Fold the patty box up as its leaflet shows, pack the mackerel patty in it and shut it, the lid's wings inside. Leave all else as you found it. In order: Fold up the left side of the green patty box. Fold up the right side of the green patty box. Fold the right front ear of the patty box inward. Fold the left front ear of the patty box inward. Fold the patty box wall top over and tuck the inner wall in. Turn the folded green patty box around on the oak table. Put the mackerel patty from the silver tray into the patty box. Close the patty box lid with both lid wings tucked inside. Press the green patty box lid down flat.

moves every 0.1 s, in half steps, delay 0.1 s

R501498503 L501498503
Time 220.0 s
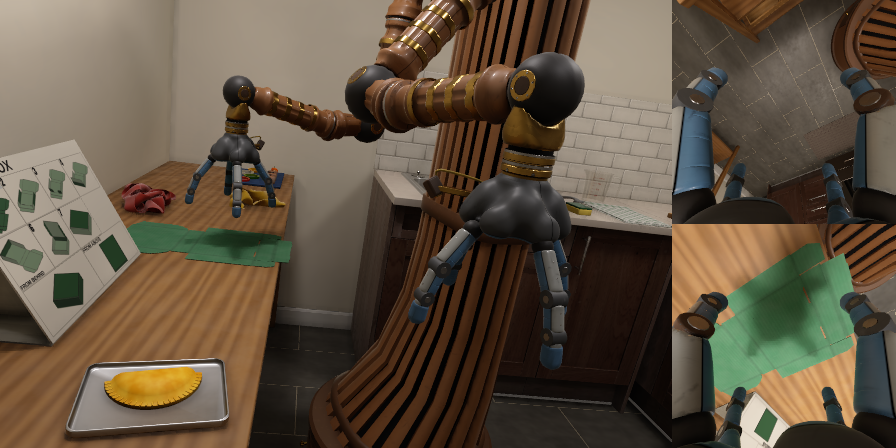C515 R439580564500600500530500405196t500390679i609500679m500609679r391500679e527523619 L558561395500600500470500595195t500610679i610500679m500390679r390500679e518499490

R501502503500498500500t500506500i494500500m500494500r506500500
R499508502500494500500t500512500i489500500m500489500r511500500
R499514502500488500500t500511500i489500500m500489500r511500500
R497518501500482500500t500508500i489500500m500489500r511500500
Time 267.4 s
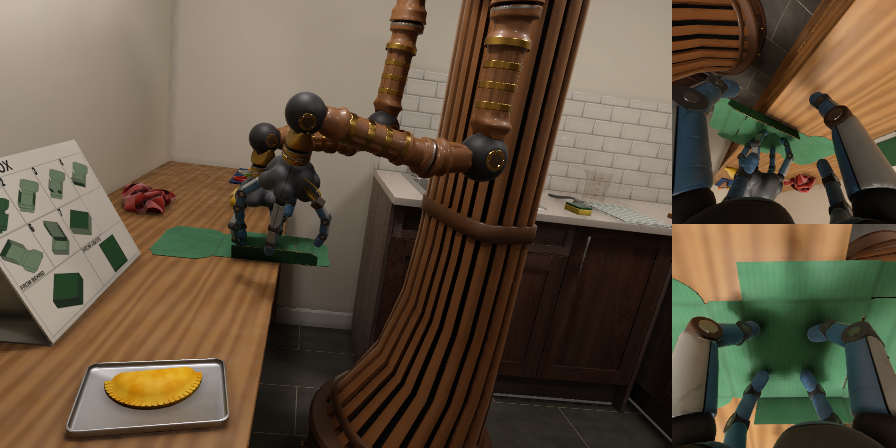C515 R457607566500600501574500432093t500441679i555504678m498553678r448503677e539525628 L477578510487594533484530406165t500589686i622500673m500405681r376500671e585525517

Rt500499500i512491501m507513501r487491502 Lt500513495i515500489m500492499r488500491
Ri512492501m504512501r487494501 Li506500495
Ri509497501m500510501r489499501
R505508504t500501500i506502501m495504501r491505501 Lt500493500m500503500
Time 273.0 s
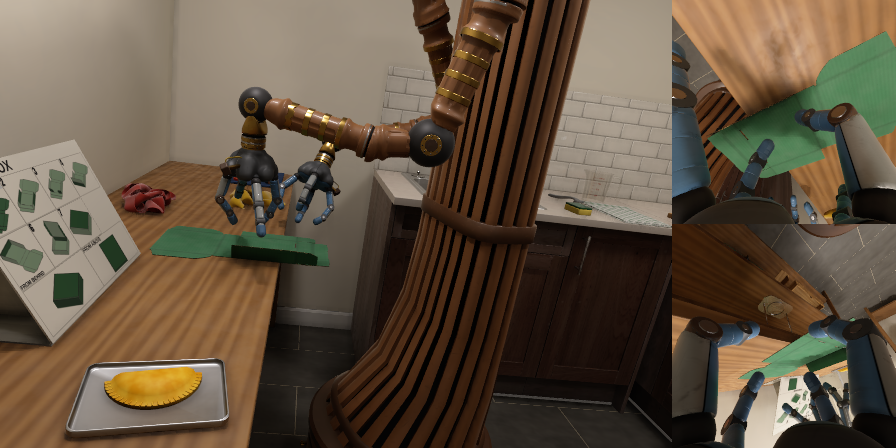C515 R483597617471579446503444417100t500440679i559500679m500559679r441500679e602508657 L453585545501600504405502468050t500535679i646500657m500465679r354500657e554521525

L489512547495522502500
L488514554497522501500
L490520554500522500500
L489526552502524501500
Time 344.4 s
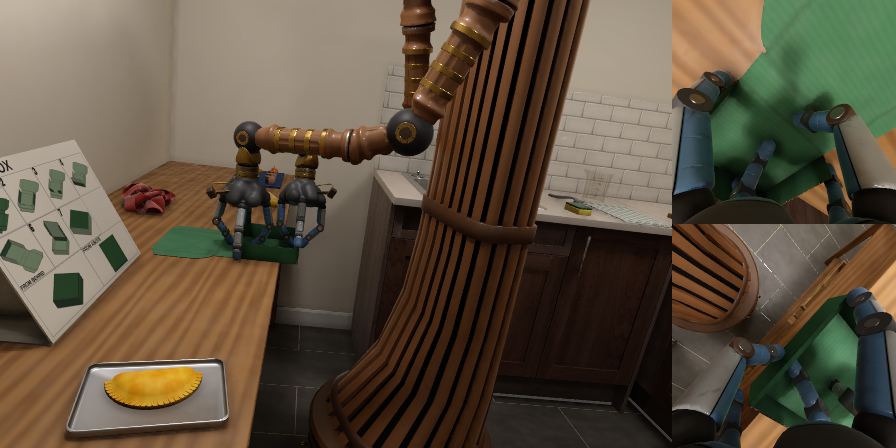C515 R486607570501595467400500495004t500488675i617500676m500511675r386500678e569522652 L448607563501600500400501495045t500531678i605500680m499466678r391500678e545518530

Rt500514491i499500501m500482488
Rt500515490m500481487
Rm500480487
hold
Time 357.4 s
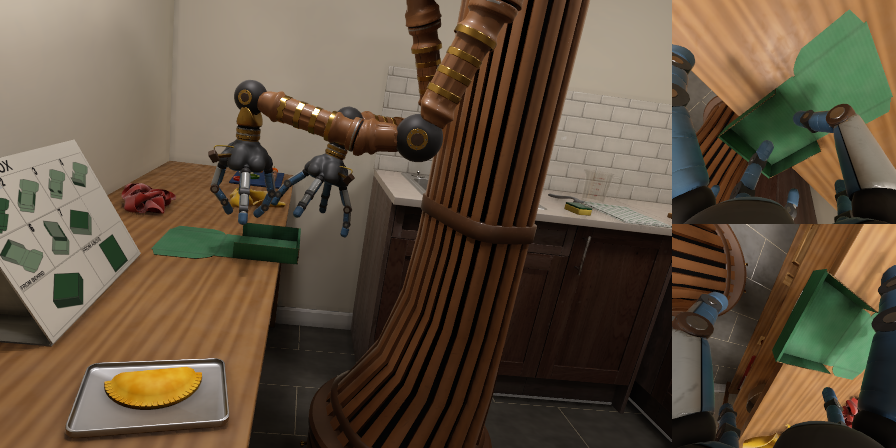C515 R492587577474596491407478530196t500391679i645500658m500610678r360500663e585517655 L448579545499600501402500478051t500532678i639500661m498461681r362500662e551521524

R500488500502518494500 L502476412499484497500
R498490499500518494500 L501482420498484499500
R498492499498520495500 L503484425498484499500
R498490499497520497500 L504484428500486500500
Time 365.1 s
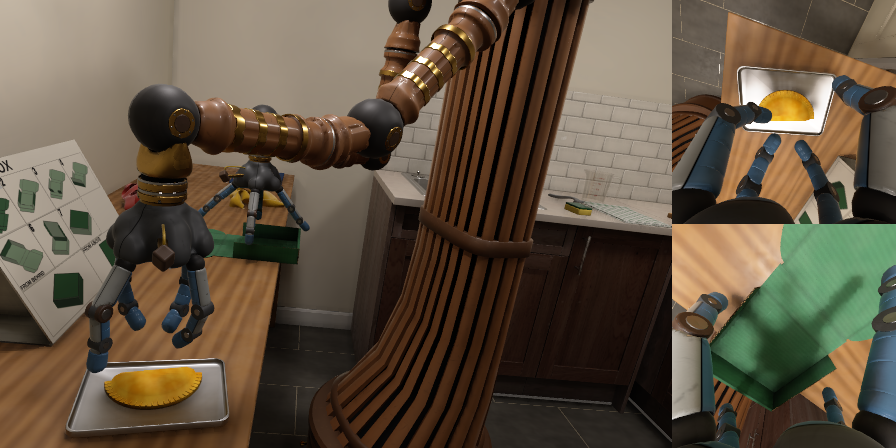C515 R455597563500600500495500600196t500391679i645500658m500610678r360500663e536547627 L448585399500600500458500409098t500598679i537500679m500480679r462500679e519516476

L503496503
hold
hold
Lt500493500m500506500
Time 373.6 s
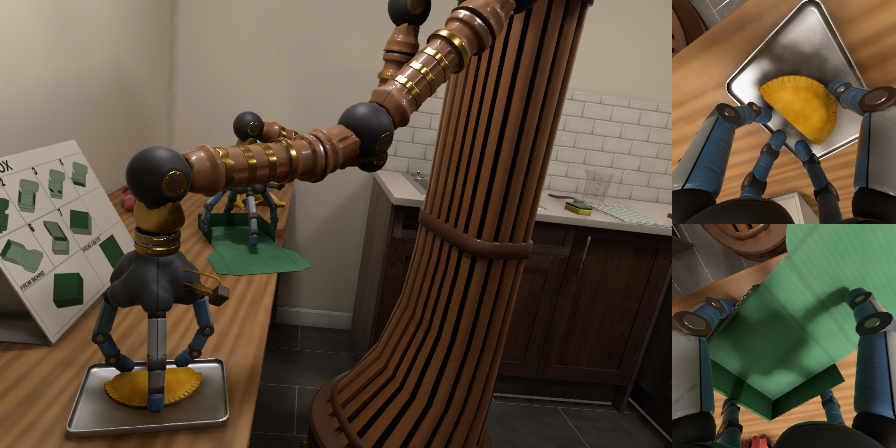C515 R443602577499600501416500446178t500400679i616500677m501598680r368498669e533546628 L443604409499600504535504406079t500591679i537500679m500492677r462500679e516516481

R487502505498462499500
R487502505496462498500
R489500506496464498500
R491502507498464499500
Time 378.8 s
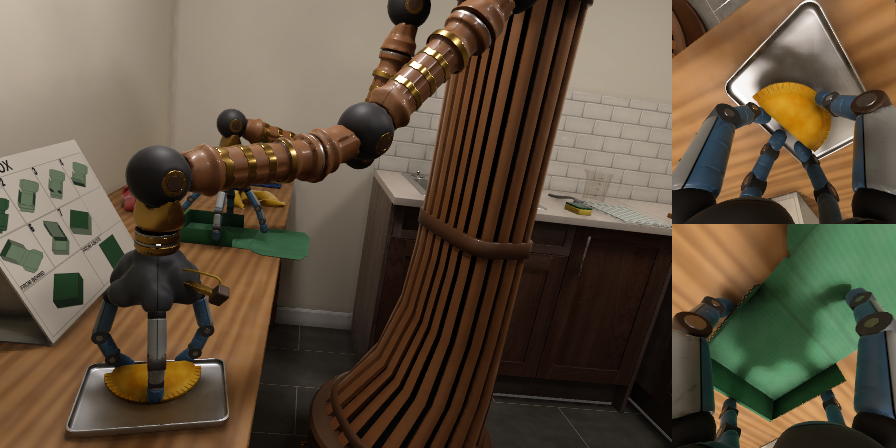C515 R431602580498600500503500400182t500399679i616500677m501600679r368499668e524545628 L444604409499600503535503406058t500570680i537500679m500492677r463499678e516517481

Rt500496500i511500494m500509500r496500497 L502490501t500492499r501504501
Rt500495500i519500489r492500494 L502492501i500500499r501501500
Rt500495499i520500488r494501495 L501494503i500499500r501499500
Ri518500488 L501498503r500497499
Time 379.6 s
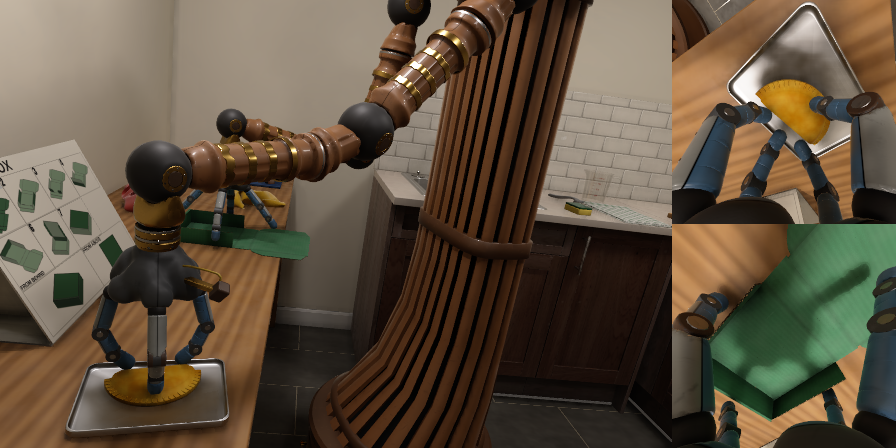C515 R431602580498600500503500400196t500391679i644500660m501610678r362500664e524545628 L444602408499600504535504406049t500561679i537501679m500492677r463500679e516516481

R501494503r494500495 L504494502t500496499
R502482501i502500498 L504486502t500495499
R504468502 L503480499t500495499
R504454502499500497500i504500496 L505476493
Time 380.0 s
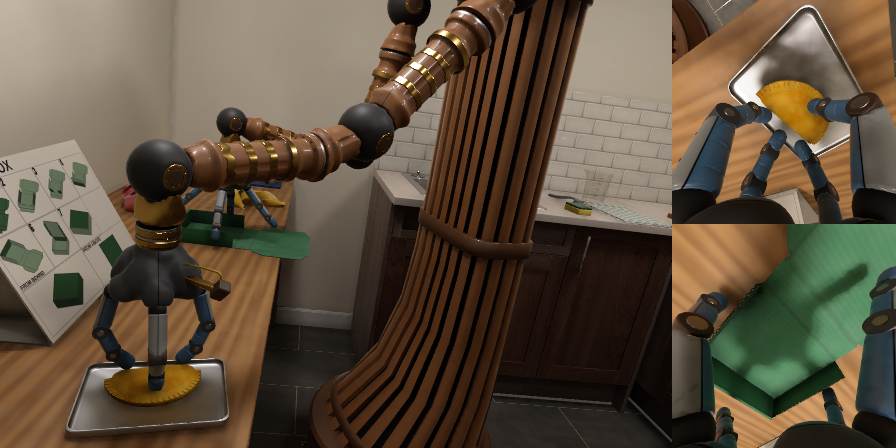C515 R431600580498600500503500400196t500390679i643500660m501610678r355500658e524545628 L444601408499600504535504406045t500557678i537501679m500492677r463500679e516517481

R506448502 L508476490498500499500
R506448502500500500500 L508484486
R510454502500500504500 L508492482496500498500
R521460502500500511500 L509494478496500498500
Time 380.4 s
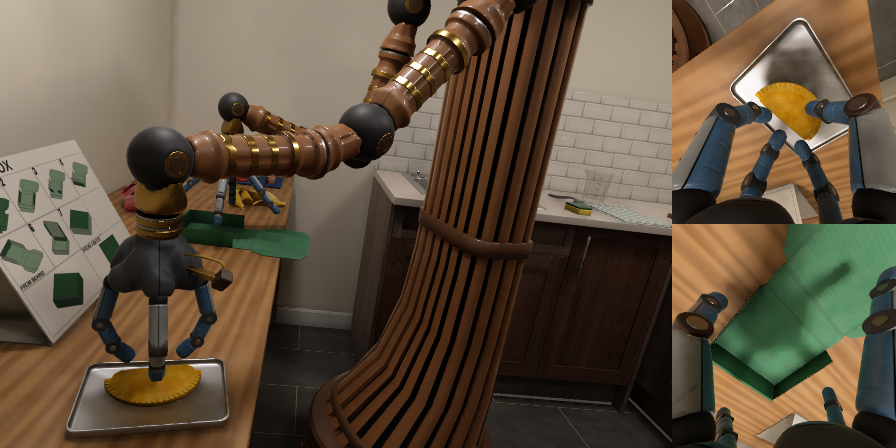C515 R432590580498600500503500400196t500390679i643500660m501610678r355500658e523545628 L445597406499600503535503406042t500554677i537501679m500492677r463500679e516516481

R533464503499500517500 L511496474496500498500
R546464504500500520500 L515496469496500498500
R554466505500500520500 L518496467496500500500
R559472503500500522500 L517496466496500500500
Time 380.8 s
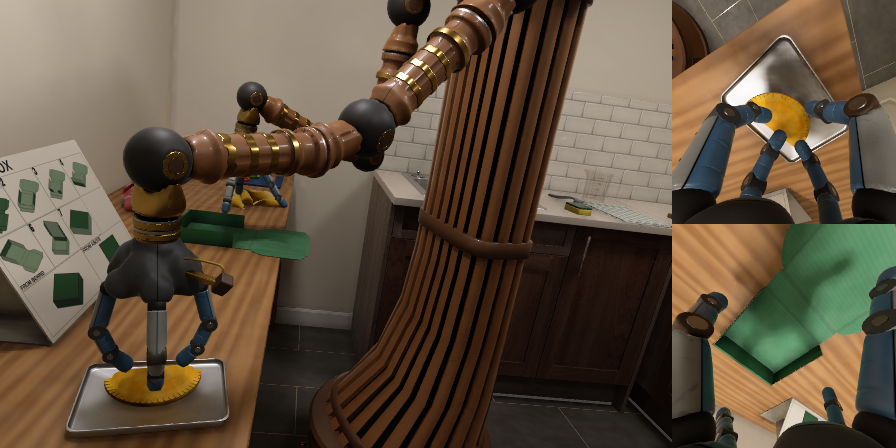C515 R439580580485599499503500400196t500390679i643500660m501610678r355500658e538547629 L447597398500600500535500406041t500554677i537501679m500492677r463500679e516514476

R562478502500500522500 L515496465496500498500
R564482503500500520500 L511494468496500498500
R562486502500500520500 L511496479
R556494502500500520500 L506496490
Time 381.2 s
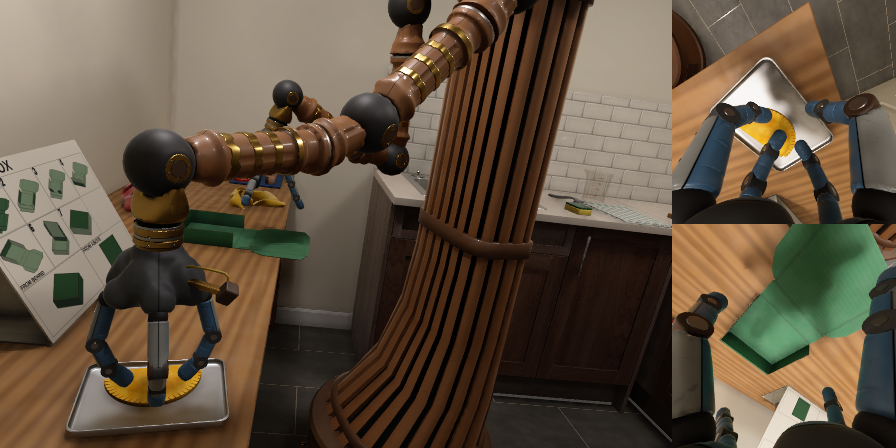C515 R450576580472596499503500400196t500390679i643500660m501610678r355500658e554547631 L450597391501600498535498406041t500554677i537501679m500492677r463500679e516511472

R550500504500500522500 L503496499497500501500
R548504505500500522500
R548506505500500522500
R547510507500500522500
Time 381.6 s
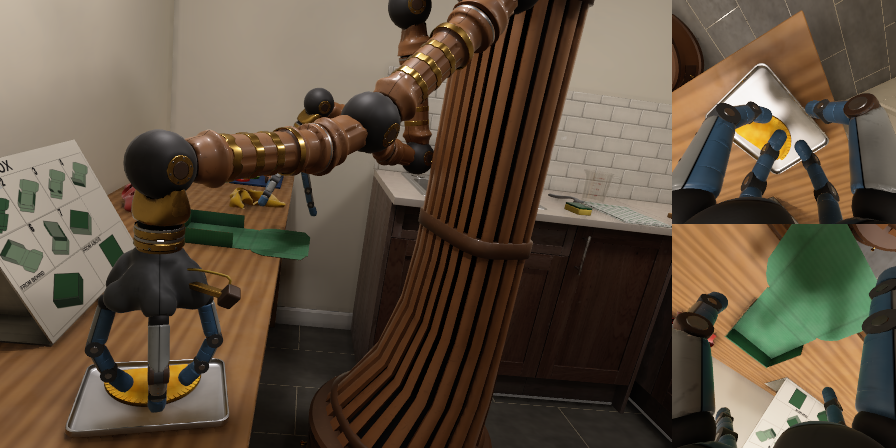C515 R461575581457590498503500400196t500390679i643500660m501610678r355500658e575544636 L451597390501600497535497406041t500554677i537501679m500492677r463500679e517511471

R548514505500500522500
R548518505500500522500
R546520504500500522500e565466547
R546524504500500522500e548468555
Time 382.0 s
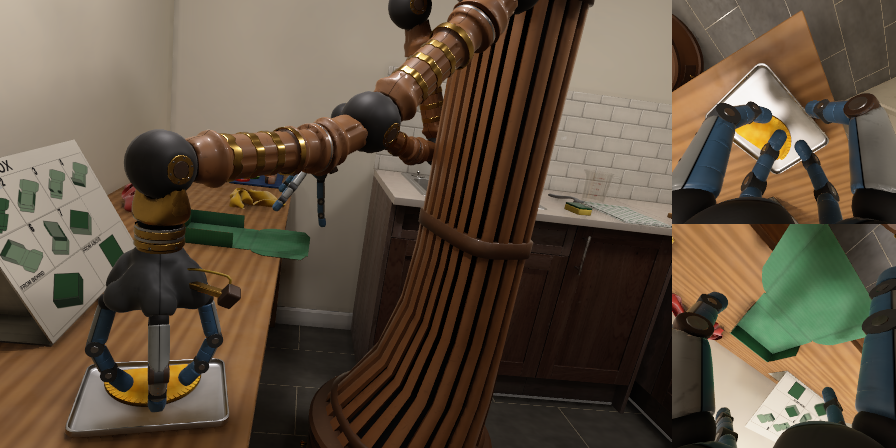C515 R471578581444583498503500400196t500390679i643500660m501610678r355500658e593537644 L451597389501600497535497406041t500554677i537501679m500492677r463500679e516511471

R544526503500500522500e540470554
R540528504498500521500e534472549
R538530503498500521500e529474540
R540530504500500522500e517480542
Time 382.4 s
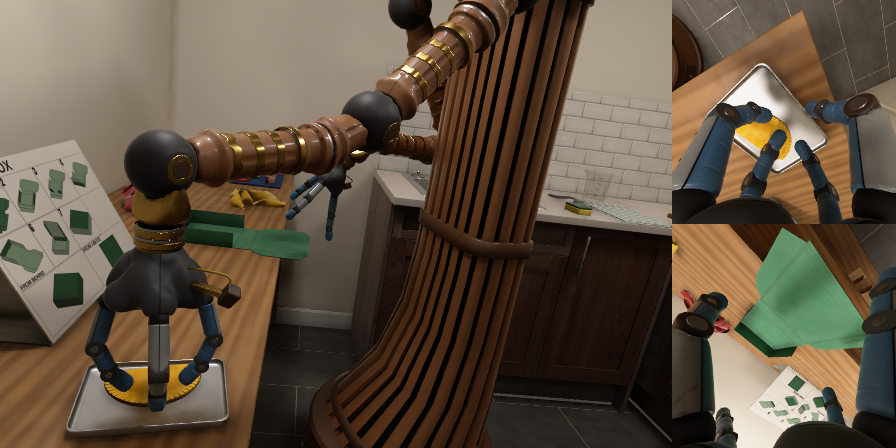C515 R479583582431573498503500400196t500390679i643500660m501610679r355500658e603530656 L451597390501600497535497406041t500554677i537501679m500492677r463500679e516511471

R540530504500500522500e502486546
R536530502500500522500e490492546
R533534503498500521500e479500539
R532542502499500519500e470506535
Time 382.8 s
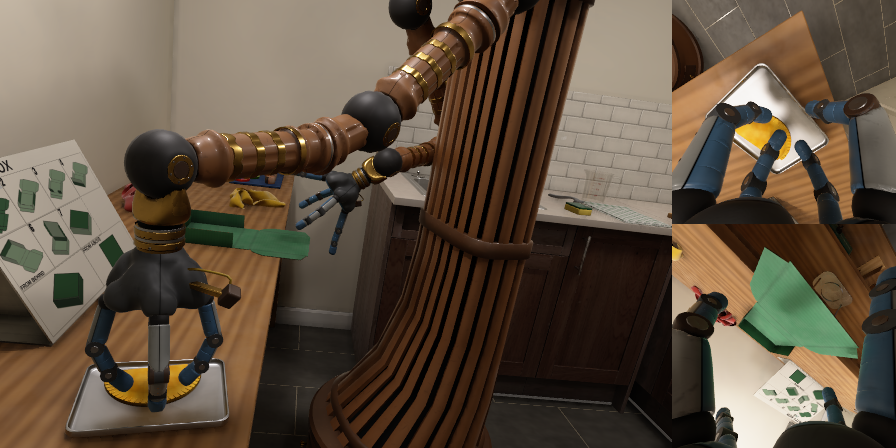C515 R487589582421561498503500400196t500390679i643500660m501610679r355500658e604526666 L451597390501600497535497406041t500554677i537501679m500492677r463500679e516511471

R529548503500500520500e457512530
R526550505500500520500e457516521
R526552505499500519500
R520542504498500514500e466518503
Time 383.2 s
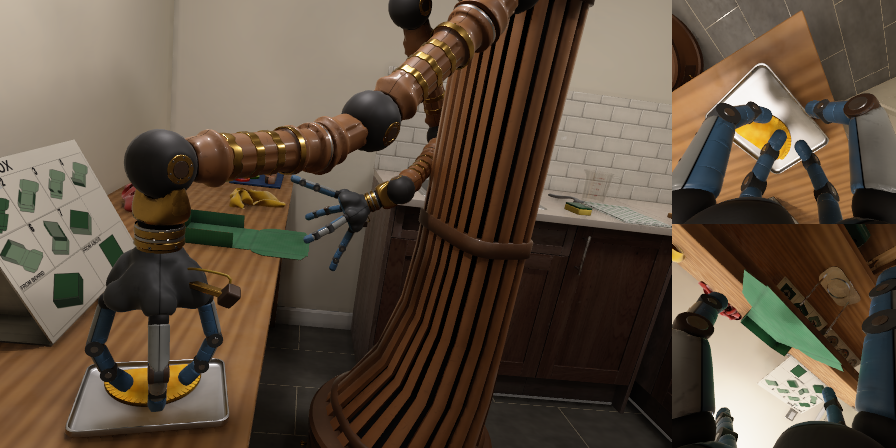C515 R493599582412548497503500400196t500390679i643500660m501610679r355500658e597528673 L451597390501600497535497406041t500554677i537501679m500492677r463500679e516511471

R512528503501500509500
R506514502
R502504501500500500500
hold
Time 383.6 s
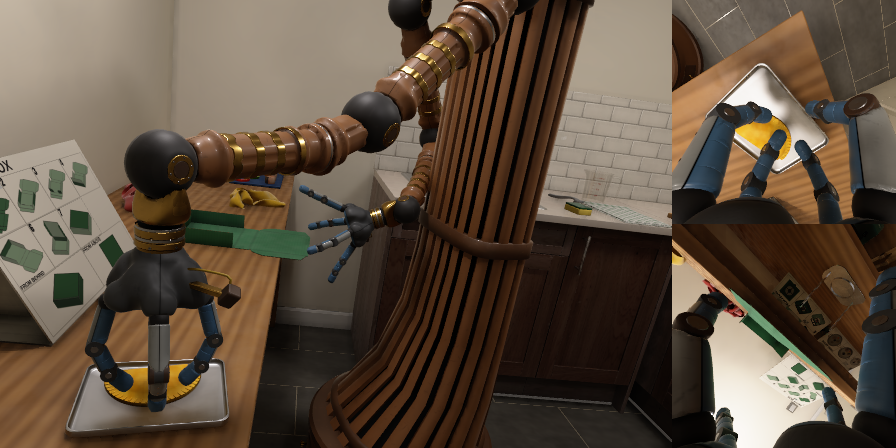C515 R496605582409540497503500400196t500390679i643500660m501610679r355500658e592531673 L451597390501600497535497406041t500554677i537501679m500492677r463500679e516511471

hold
Lt500498502i497499500m500497500r503500500
hold
Lt500497502
Lt500497502i497500500m500497501r503500500
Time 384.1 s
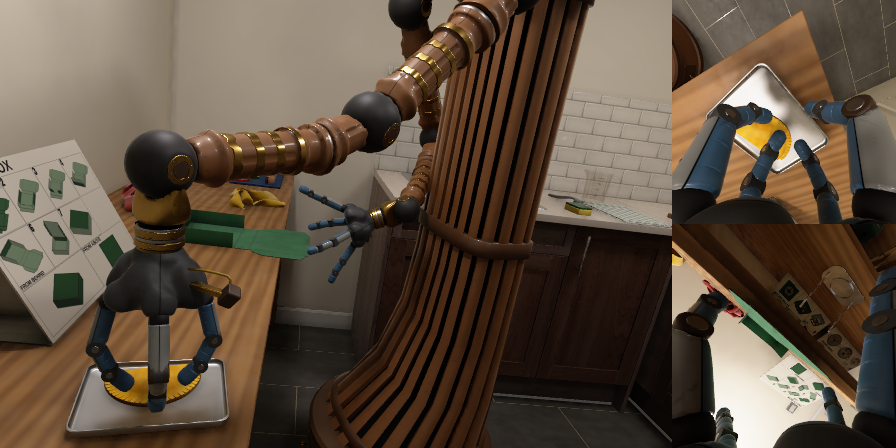C515 R496605582409541497503500400196t500390679i643500660m501610679r355500658e592531673 L451597390501600497535497406042t500552679i535500679m500490677r465500679e516511471

Lt500497502i497500500r503500500
Lt500497501m500497500
Lt500496501i497500500m500497500r503500500
Lt500496501i497500500m500497500r503500500
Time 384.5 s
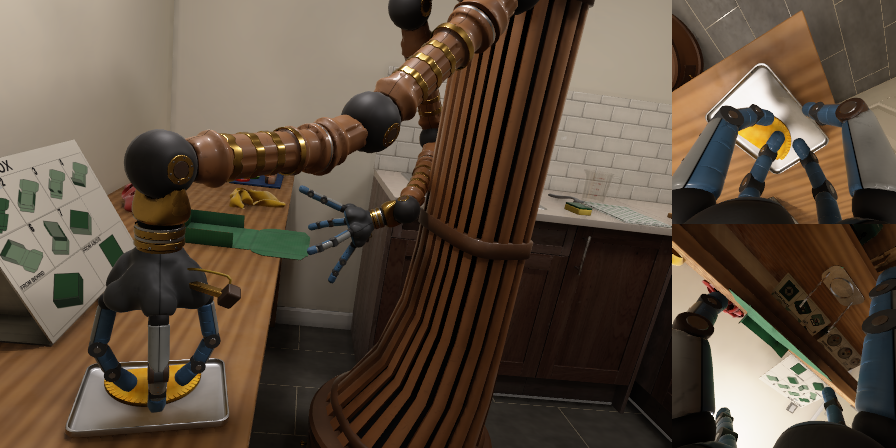C515 R496605582409541497503500400196t500390679i643500660m501610679r355500658e592531673 L451597390501600497535497406041t500549681i533500679m500488678r468500679e516511471

Lt500496501i497500500m500497500r503500500
Lt500496501i497500500m500497500r503500500
Lt500496501i497500500m500497500r503500500
Lt500496501i497500500m500497500r503500500
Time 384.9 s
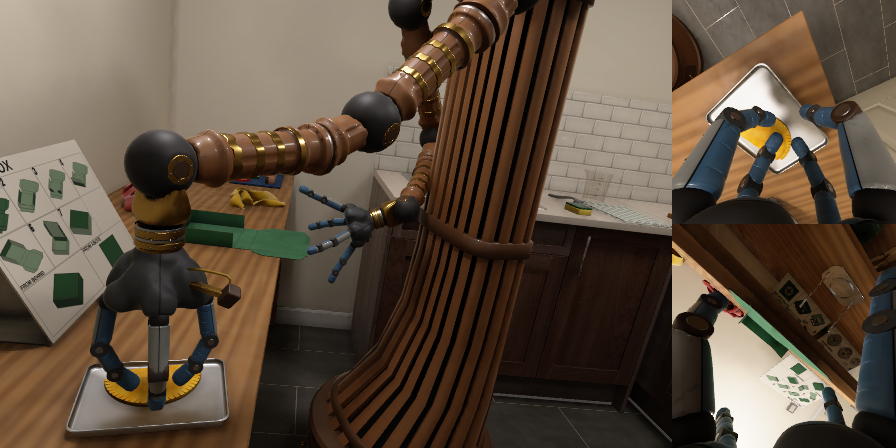C515 R496605582409541497504500400196t500390679i643500660m501610679r355500658e592531673 L451597390501600497535497406039t500543682i529500679m500484677r471500679e516511471

Lt500496501i497500500m500496501r503500500
Lt500496501i497500500m500496501r503500500
Lt500496501i497500500m500495502r503500500
Lt500496500i497500500m500495501r503500500
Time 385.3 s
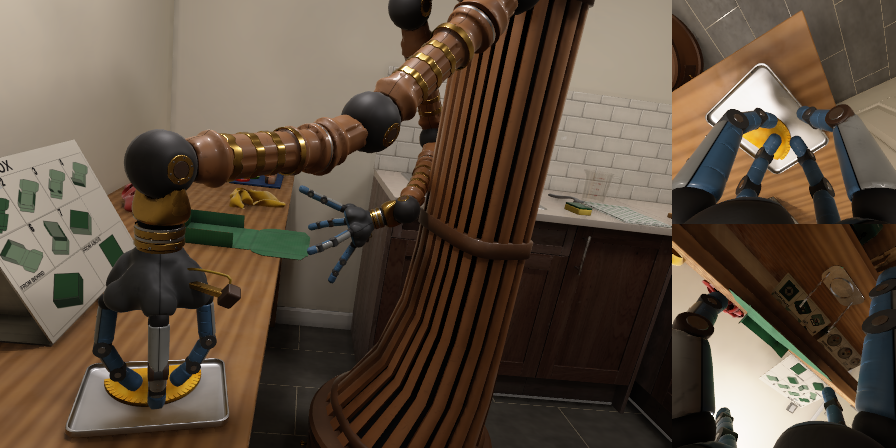C515 R496605582409541497504500400196t500390679i643500660m501610679r355500658e592531673 L451597390501600497535497406038t500539683i526500679m500480678r474500679e516511471

Lt500496500i497500500m500495501
Lt500495500m500496501
Lt500495500m500495502
Lt500493499m500495502
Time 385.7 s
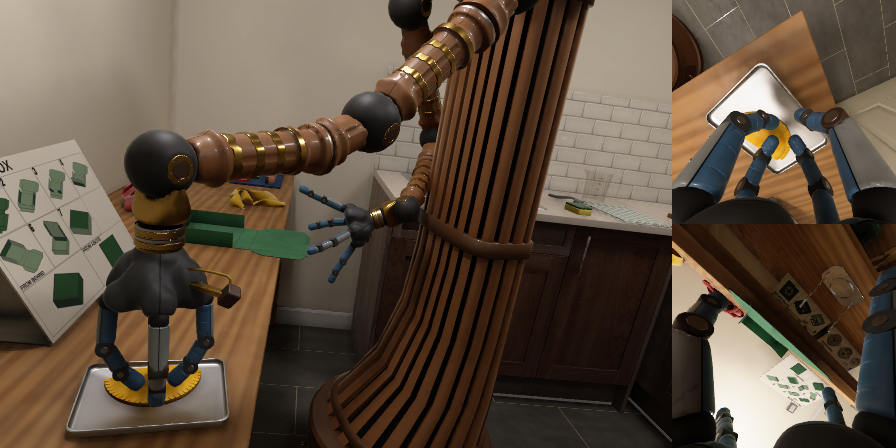C515 R496605582409541497504500400196t500390679i643500660m501610679r355500658e592531673 L451597390501600497535497406039t500533684i523500679m500475679r477500679e516511471

Lt500492498m500495501
Lt500492498m500496501
Lt500492498m500496501
Lt500492497m500495501
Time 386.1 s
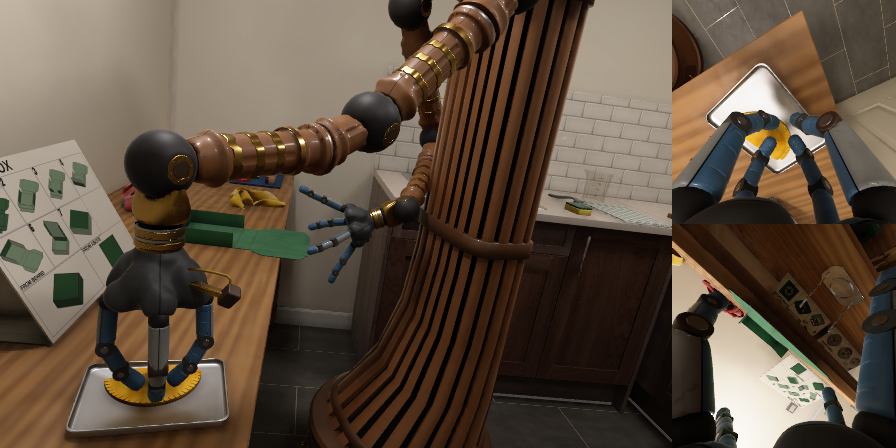C515 R496605582409541497504500400196t500390679i643500660m501610679r355500658e592531673 L451597390501600497535497406034t500523682i522500679m500469681r477500679e516511471

Lt500493497
Lm500496500
Lm500496500
Lm500495501
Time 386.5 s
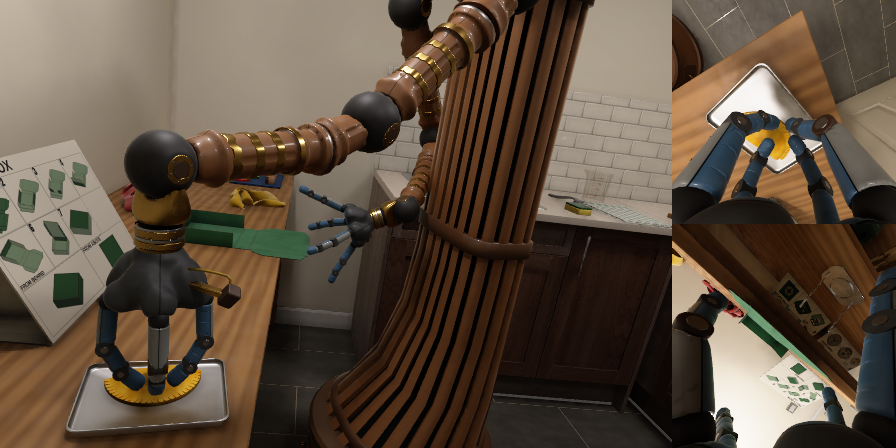C515 R496605582409541497504500400196t500390679i643500660m501610679r355500658e592531673 L451597390501600497535497406031t500515679i522500679m500465682r477500679e516511471

Lm500494501
Lm500494501
Lm500495501
Lm500495500
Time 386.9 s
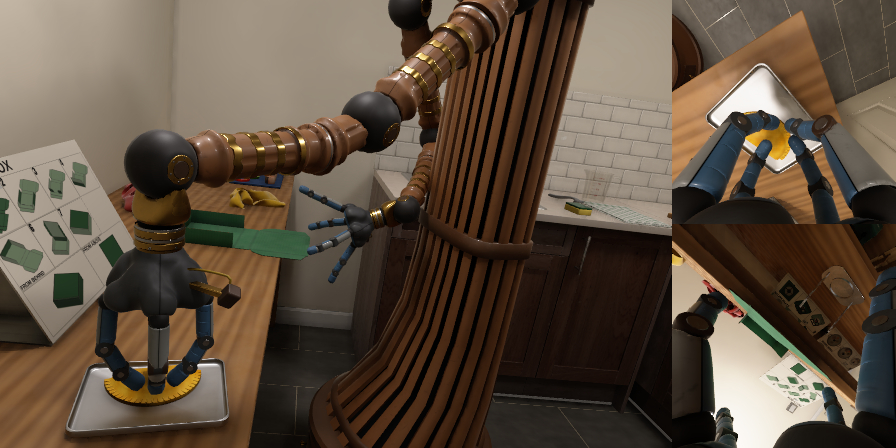C515 R496605582409541497504500400196t500390679i643500660m501610679r355500658e592531673 L451597390501600497535497406037t500515679i522500679m500458683r477500679e516511471

Lm500497499
Lm500497499
Lm500495500
Lm500494501
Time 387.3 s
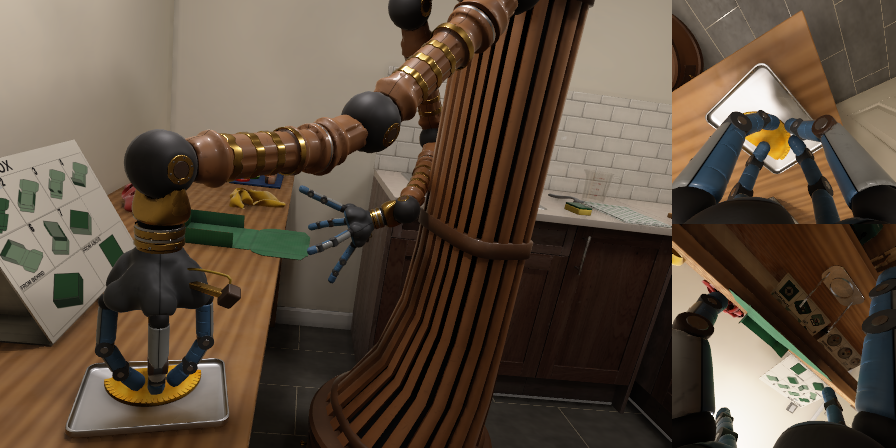C515 R496605582409541497504500400196t500390679i643500660m501610679r355500658e592531673 L451597390501600497535497406041t500515679i522500679m500454682r477500679e516511471

Lm500494501
Lm500494500
Lm500495500
Lm500495500
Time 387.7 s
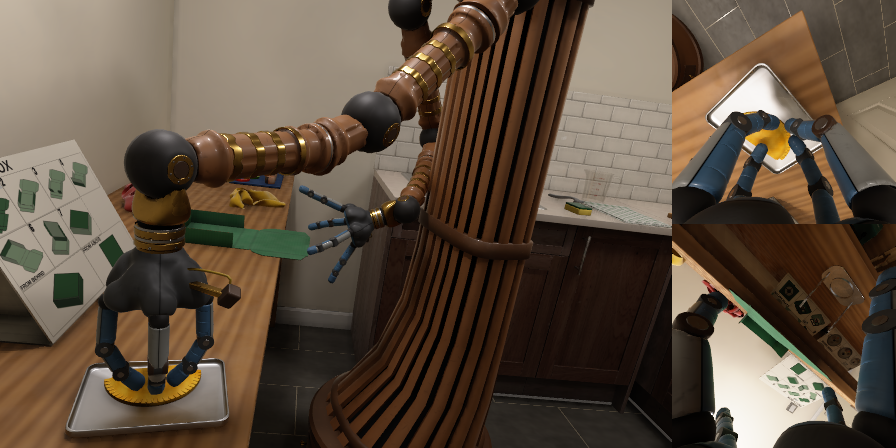C515 R496605582409541497504500400196t500390679i643500660m501610679r355500658e592531673 L451597390501600497535497406048t500515679i522500679m500447683r477500679e516511471

Lm500495500
Lm500495500
Lm500495500
Lm500495500
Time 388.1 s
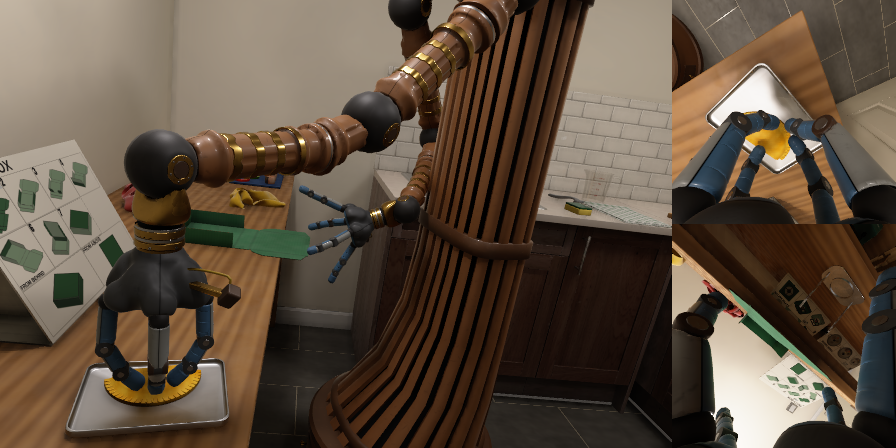C515 R496605582409541497504500400196t500390679i643500660m501610679r355500658e592531673 L451597390501600497535497406054t500515679i522500679m500441683r477500679e516511471

Lm500495500
Lm500495500
Lm500495500
Lm500495499
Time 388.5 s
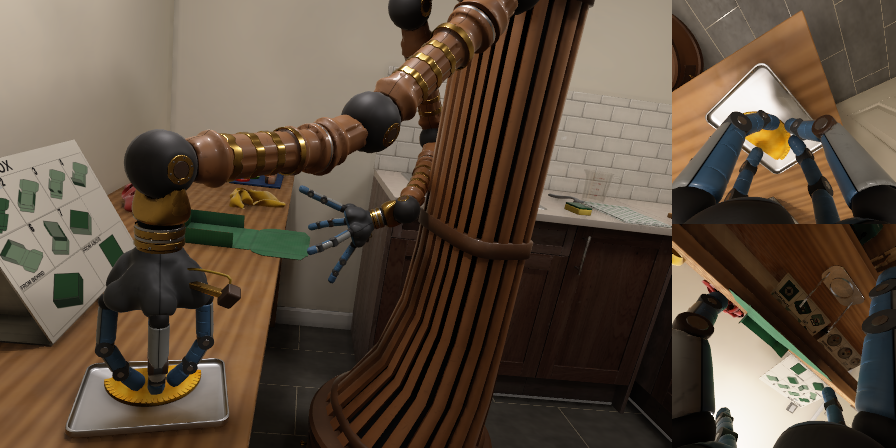C515 R496605582409541497504500400196t500390679i643500660m501610679r355500658e592531673 L451597390501600497535497406059t500515679i522500679m500436683r477500679e516511471

Lm500495499
Lm500495499
Lm500494500
Lm500494499
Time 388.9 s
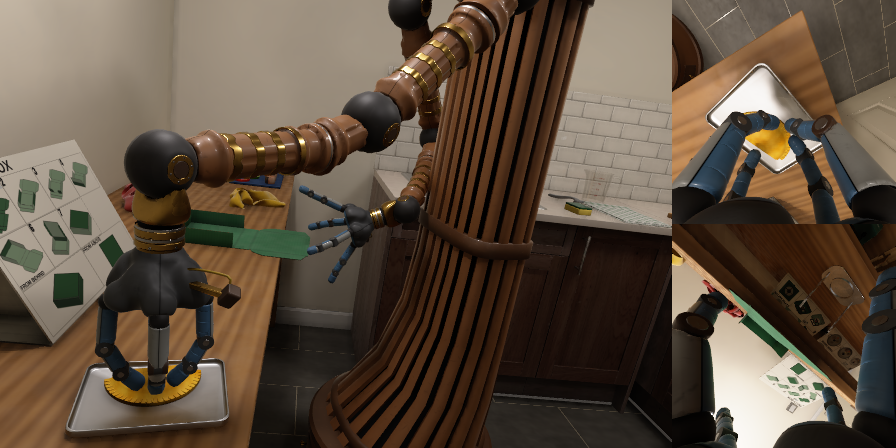C515 R496605582409541497504500400196t500390679i643500660m501610679r355500658e592531673 L451597390501600497535497406065t500515679i522500679m500430682r477500679e516511471

Lm500494499
Lm500495499
Lm500494499
Lm500494499
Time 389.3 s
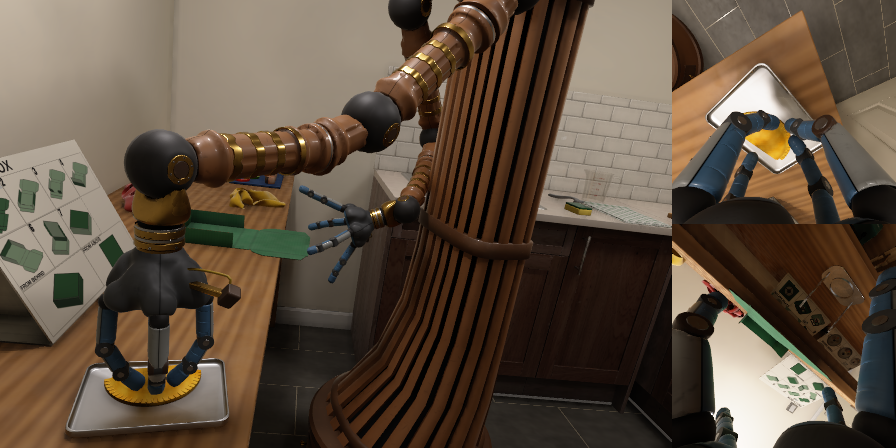C515 R496605582409541497504500400196t500390679i643500660m501610679r355500658e592531673 L451597390501600497535497406072t500515679i522500679m500423681r477500679e516511471

Lm500494499
Lm500494499
Lm500494499
Lm500495499
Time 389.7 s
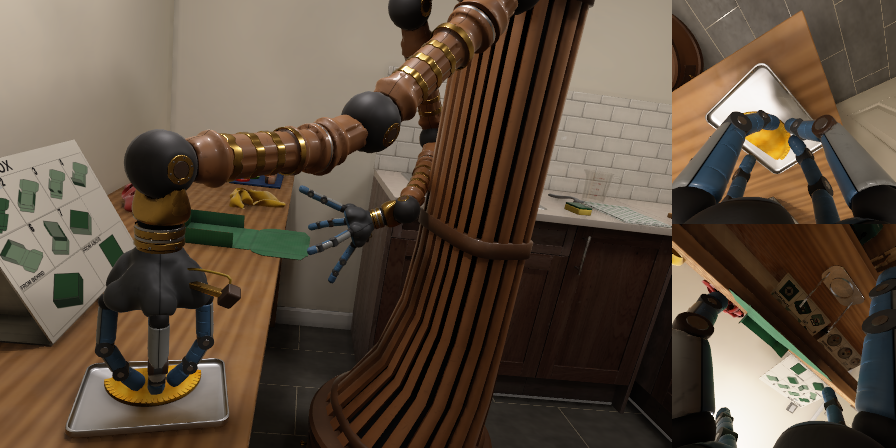C515 R496605582409541497504500400196t500390679i643500660m501610679r355500658e592531673 L451597390501600497535497406079t500515679i522500679m500417680r477500679e516511471

Lm500496499
L500502504504498502500m500497499
L500506506510498502500
L501514507
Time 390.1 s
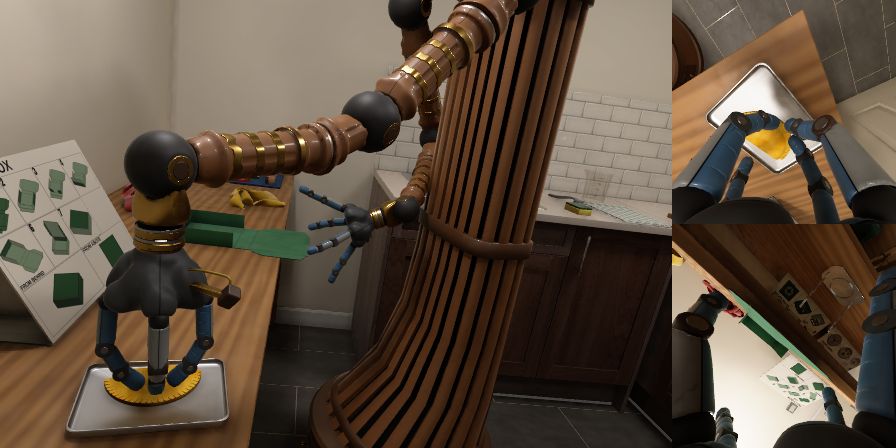C515 R496605582409541497504500400196t500390679i643500660m501610679r355500658e592531673 L450597390500600499535499406084t500515679i522500679m500411679r477500679e516509469

L502520505
L502522505
L501518503499500502500
L503516503
